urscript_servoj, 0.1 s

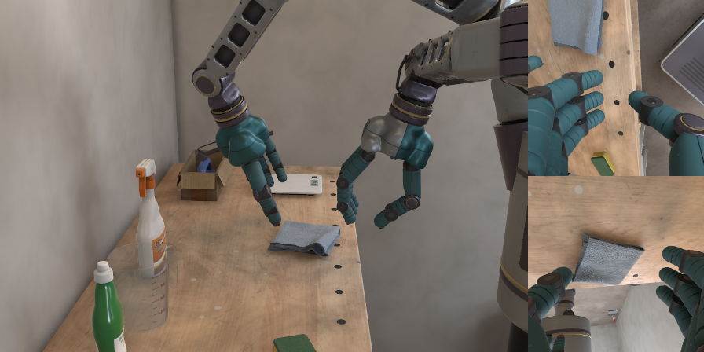R joints 4 58 -66 99 28 55 60, 351 -643 131, -41 8 -91, -58 -80 19, 144, tips 0 -87 232, 37 85 235, 0 85 235, -37 85 234. L joints -11 87 59 123 -108 71 83, 297 -373 160, 14 -27 -95, -58 76 -31, 40, tips 0 35 232, 37 -33 235, 0 -33 235, -37 -32 235. Torso joints 284. Camera 1315 471 699, -61 -72 -33, -76 65 0
servoj([0.0669, 1.0071, -1.1459, 1.7259, 0.4849, 0.9524, 1.0452]) # right
rq_move(73) # right
set_thumb([0.000, -0.087, 0.232]) # right
set_index([0.037, 0.085, 0.235]) # right
set_middle([0.000, 0.085, 0.235]) # right
set_ring([-0.037, 0.085, 0.234]) # right
servoj([-0.1913, 1.5158, 1.0271, 2.1381, -1.8920, 1.2395, 1.4517]) # left
rq_move(205) # left
set_thumb([0.000, 0.035, 0.232]) # left
set_index([0.037, -0.033, 0.235]) # left
set_middle([0.000, -0.033, 0.235]) # left
set_ring([-0.037, -0.032, 0.235]) # left
set_torso([0.284])

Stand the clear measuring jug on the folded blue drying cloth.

servoj([0.0018, 0.9778, -1.1375, 1.7140, 0.4721, 0.9765, 1.0380]) # right
rq_move(72) # right
set_thumb([0.000, -0.088, 0.232]) # right
set_index([0.037, 0.086, 0.235]) # right
servoj([-0.0889, 1.4605, 1.0435, 2.1658, -1.8211, 1.2418, 1.4178]) # left
set_index([0.037, -0.032, 0.235]) # left
set_middle([0.000, -0.032, 0.235]) # left
set_ring([-0.037, -0.032, 0.234]) # left
set_torso([0.281])
